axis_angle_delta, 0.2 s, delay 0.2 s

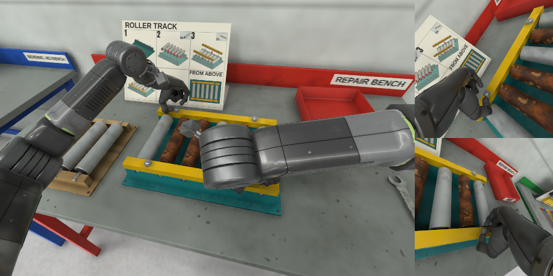R 415 -15 68, 1 1 -100, 82 -57 0, 11, tips 17 29 106, 17 66 107, 6 44 73, -10 41 65, -22 40 58. L 644 232 77, 0 0 -100, -86 52 0, 15, tips 17 -26 107, 17 -68 107, 6 -43 74, -10 -40 66, -21 -39 59. Base. Camera 164 19 455, 68 16 -71, 20 -98 -3

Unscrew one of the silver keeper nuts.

right position: 0.0 0.0 0.0; rotation: 0.00 0.00 -1.00 29.2; gripper: 1.1; thumb: 0.0 0.0 0.1; index: 0.0 0.0 0.0; middle: 0.0 0.0 0.0; ring: 0.0 0.0 0.1; little: 0.0 0.0 0.1
left gripper: 1.5; thumb: 0.1 0.0 -0.1; index: 0.0 0.0 0.0; middle: 0.0 0.0 0.0; ring: 0.0 0.0 0.0; little: 0.0 0.0 0.0
